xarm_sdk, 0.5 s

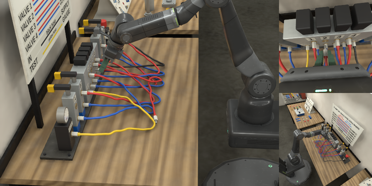R 703 28 137, 49 0 -87, 1 -100 0, 15. Base. Camera 302 1563 1025, 13 -83 -54, -99 -13 -5
arm.set_servo_cartesian([703.1, 28.2, 136.7, 179.9, -29.2, 0.7])
arm.set_gripper_position(114)
base.move(0.0, 0.0, 0.0)

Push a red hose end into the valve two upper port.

arm.set_servo_cartesian([706.4, 27.0, 133.0, 179.9, -29.3, 0.8])
arm.set_gripper_position(0)
